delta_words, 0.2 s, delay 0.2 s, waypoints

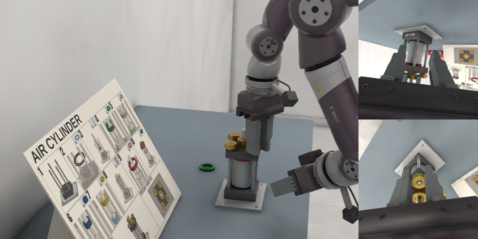R 171 493 1164, 0 100 0, -76 0 -65, 25. L 222 545 1084, -44 57 69, -85 0 -53, 42. Base. Camera 633, 0 35 94, 100 -1 0

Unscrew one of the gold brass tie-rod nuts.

R right 5 away 8 ccw 51 open 10 L down 1
